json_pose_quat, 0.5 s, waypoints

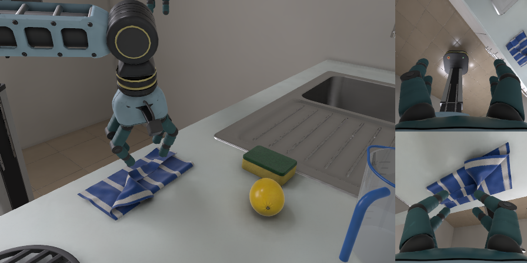R 446 -445 73, 1 24 -97, -94 -34 -10, 44, tips 19 -30 131, 19 30 131, -19 30 131, -19 -30 131. L 467 -86 284, 0 0 -100, 0 -100 0, 112, tips 19 66 131, 19 -66 131, -19 -66 131, -19 66 131. Camera 490 -929 359, 10 88 -46, 100 -9 4
{"right": {"position": [0.446, -0.445, 0.073], "rotation": [0.103, -0.815, 0.567, 0.064], "gripper": 0.044, "thumb": [0.019, -0.030, 0.131], "index": [0.019, 0.030, 0.131], "middle": [-0.019, 0.030, 0.131], "ring": [-0.019, -0.030, 0.131]}, "left": {"position": [0.467, -0.086, 0.284], "rotation": [0.001, -1.000, -0.001, 0.001], "gripper": 0.112, "thumb": [0.019, 0.066, 0.131], "index": [0.019, -0.066, 0.131], "middle": [-0.019, -0.066, 0.131], "ring": [-0.019, 0.066, 0.131]}}

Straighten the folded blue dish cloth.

{"right": {"position": [0.451, -0.450, 0.074], "rotation": [0.065, -0.904, 0.401, 0.130], "gripper": 0.043, "ring": [-0.019, -0.031, 0.131]}}
